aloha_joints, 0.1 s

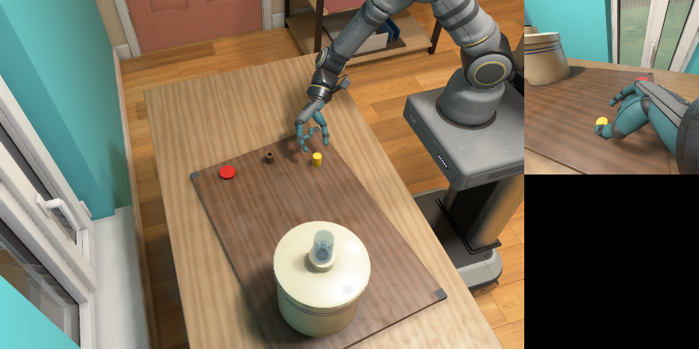R joints 25 35 -5 116 83 58 -85, 464 -23 872, -6 72 -69, 100 9 0, 27, tips 13 11 104, 12 66 105, 5 36 62. Torso joints 530. Base. Camera 770 701 1742, -14 -61 -78, -96 28 -5
[0.432, 0.605, -0.091, 2.027, 1.457, 1.014, -1.475, 0.34, 0.013, 0.011, 0.104, 0.012, 0.066, 0.105, 0.005, 0.036, 0.062, 0.530, 0.000, 0.000, 0.000]

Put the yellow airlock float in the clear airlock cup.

[0.431, 0.616, -0.086, 2.028, 1.468, 1.008, -1.489, 0.34, 0.013, 0.012, 0.104, 0.012, 0.066, 0.105, 0.005, 0.036, 0.063, 0.530, 0.000, 0.000, 0.000]
